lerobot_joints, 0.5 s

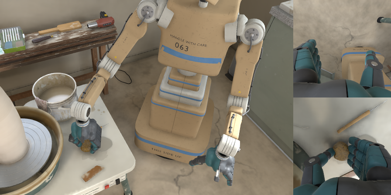R joints 28 29 78 28 -97 -108, 553 -398 31, 1 0 -100, -34 94 0, 43, tips 0 -38 181, 43 31 184, 14 31 184, -14 31 184, -43 31 184. L joints 28 10 91 12 -115 99, 502 242 56, -13 0 -99, 0 -100 0, 156, tips 0 97 180, 43 -93 183, 14 -93 183, -14 -93 183, -43 -93 183. Torso joints 250. Camera 1179 28 1201, -66 -14 -74, -28 96 7
{"right_j1.pos": 28.2, "right_j2.pos": 29.1, "right_j3.pos": 78.4, "right_j4.pos": 28.2, "right_j5.pos": -96.5, "right_j6.pos": -107.5, "right_grip.pos": 28, "right_thumb_x.pos": 0.0, "right_thumb_y.pos": -37.7, "right_thumb_z.pos": 181.0, "right_index_x.pos": 42.7, "right_index_y.pos": 31.4, "right_index_z.pos": 183.5, "right_middle_x.pos": 14.2, "right_middle_y.pos": 31.4, "right_middle_z.pos": 183.5, "right_ring_x.pos": -14.2, "right_ring_y.pos": 31.4, "right_ring_z.pos": 183.5, "right_little_x.pos": -42.7, "right_little_y.pos": 31.4, "right_little_z.pos": 183.5, "left_j1.pos": 28.3, "left_j2.pos": 10.0, "left_j3.pos": 91.2, "left_j4.pos": 12.1, "left_j5.pos": -115.5, "left_j6.pos": 99.2, "left_grip.pos": 100, "left_thumb_x.pos": 0.0, "left_thumb_y.pos": 96.6, "left_thumb_z.pos": 180.2, "left_index_x.pos": 42.7, "left_index_y.pos": -93.4, "left_index_z.pos": 183.4, "left_middle_x.pos": 14.2, "left_middle_y.pos": -93.4, "left_middle_z.pos": 183.4, "left_ring_x.pos": -14.2, "left_ring_y.pos": -93.4, "left_ring_z.pos": 183.4, "left_little_x.pos": -42.7, "left_little_y.pos": -93.4, "left_little_z.pos": 183.4, "t1.pos": 249.9}

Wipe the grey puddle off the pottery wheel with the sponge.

{"right_j1.pos": 25.0, "right_j2.pos": 28.5, "right_j3.pos": 83.6, "right_j4.pos": 28.0, "right_j5.pos": -98.1, "right_j6.pos": -105.9, "right_grip.pos": 18, "right_thumb_x.pos": 0.0, "right_thumb_y.pos": -34.9, "right_thumb_z.pos": 180.6, "right_index_x.pos": 42.7, "right_index_y.pos": 29.7, "right_index_z.pos": 183.0, "right_middle_x.pos": 14.2, "right_middle_y.pos": 29.7, "right_middle_z.pos": 183.0, "right_ring_x.pos": -14.2, "right_ring_y.pos": 29.7, "right_ring_z.pos": 183.0, "right_little_x.pos": -42.7, "right_little_y.pos": 29.7, "right_little_z.pos": 183.0, "left_j1.pos": 28.3, "left_j2.pos": 9.9, "left_j3.pos": 91.2, "left_j4.pos": 12.1, "left_j5.pos": -115.5, "left_j6.pos": 99.2, "left_grip.pos": 100, "left_thumb_x.pos": 0.0, "left_thumb_y.pos": 96.6, "left_thumb_z.pos": 180.2, "left_index_x.pos": 42.7, "left_index_y.pos": -93.4, "left_index_z.pos": 183.4, "left_middle_x.pos": 14.2, "left_middle_y.pos": -93.4, "left_middle_z.pos": 183.4, "left_ring_x.pos": -14.2, "left_ring_y.pos": -93.4, "left_ring_z.pos": 183.4, "left_little_x.pos": -42.7, "left_little_y.pos": -93.4, "left_little_z.pos": 183.4, "t1.pos": 249.8}
